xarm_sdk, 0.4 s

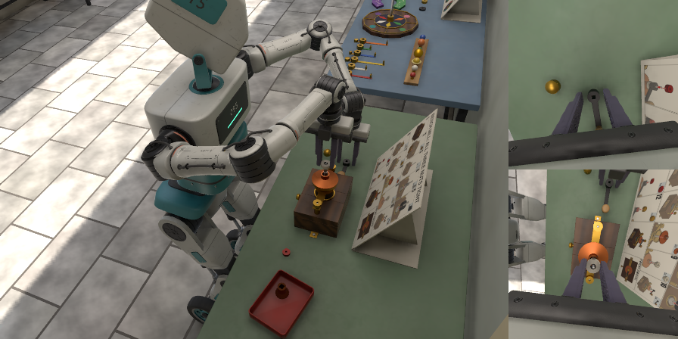R 429 13 220, 0 0 -100, 100 2 0, 28. L 446 244 21, 0 0 -100, 100 1 0, 44. Base. Camera 650 -856 1093, -33 62 -71, 92 39 -8
right.set_servo_cartesian([428.9, 12.7, 219.9, -179.9, 0.1, 90.9])
right.set_gripper_position(186)
left.set_servo_cartesian([446.3, 243.9, 20.9, 180.0, 0.0, 90.7])
left.set_gripper_position(290)
base.move(0.0, 0.0, 0.0)

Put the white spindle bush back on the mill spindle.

right.set_servo_cartesian([428.6, 13.0, 195.7, -179.9, 0.0, 90.9])
right.set_gripper_position(118)
left.set_servo_cartesian([446.3, 244.0, 15.9, 179.8, 0.0, 90.8])
